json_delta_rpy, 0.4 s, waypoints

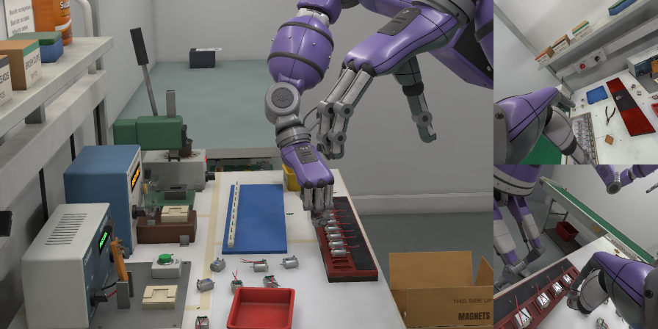R 375 -249 82, -6 -1 -100, -4 100 -1, 7, tips 15 31 124, 16 62 125, 6 45 63, -10 43 56. L 534 263 371, 0 0 -100, -100 0 0, 96, tips 15 12 123, 21 -106 124, 4 -106 125, -13 -107 122. Base. Camera 903 948 570, -30 -91 -28, -95 32 -3

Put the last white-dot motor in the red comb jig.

{"right": {"position": {"x": -6.2, "y": 82.2, "z": -16.0}, "rotation": {"roll": 0.6, "pitch": 0.9, "yaw": -21.3}, "grip": 0.00, "thumb": {"thumb_x": 1.0, "thumb_y": 11.8, "thumb_z": -3.4}, "index": {"index_x": 1.2, "index_y": -10.9, "index_z": -2.8}, "middle": {"middle_x": 0.0, "middle_y": 0.1, "middle_z": 0.0}, "ring": {"ring_x": 0.0, "ring_y": -0.8, "ring_z": -0.4}}, "left": {"position": {"x": 0.5, "y": 0.1, "z": 0.4}, "rotation": {"roll": 0.1, "pitch": 0.1, "yaw": 0.0}}, "base": {"forward": 0.1, "left": 0.1, "turn_left": 0.0}}
